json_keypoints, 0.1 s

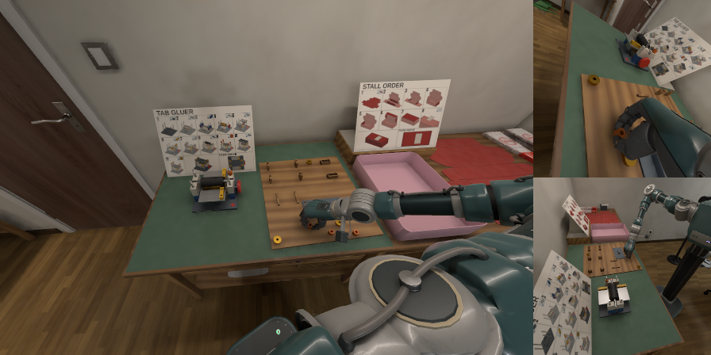R 310 -340 26, 1 0 -100, 89 46 1, 10, tips 16 35 123, 23 59 124, 6 61 125, -10 41 64, -21 39 58. Base. Head -30 47. Camera 120 -46 621, 59 -34 -73, -50 -86 0
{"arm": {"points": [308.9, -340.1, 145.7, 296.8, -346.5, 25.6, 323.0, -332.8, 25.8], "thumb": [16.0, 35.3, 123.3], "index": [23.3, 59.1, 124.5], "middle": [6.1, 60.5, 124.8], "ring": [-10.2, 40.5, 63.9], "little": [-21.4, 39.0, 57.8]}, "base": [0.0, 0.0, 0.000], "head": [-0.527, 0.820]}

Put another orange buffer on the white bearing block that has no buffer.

{"arm": {"points": [308.9, -340.1, 145.7, 301.1, -344.3, 25.6, 318.8, -335.0, 25.8], "thumb": [16.0, 49.3, 118.3], "index": [22.3, 52.1, 122.5], "middle": [6.1, 50.5, 120.8], "ring": [-10.2, 40.5, 60.9], "little": [-20.4, 40.0, 54.7]}}
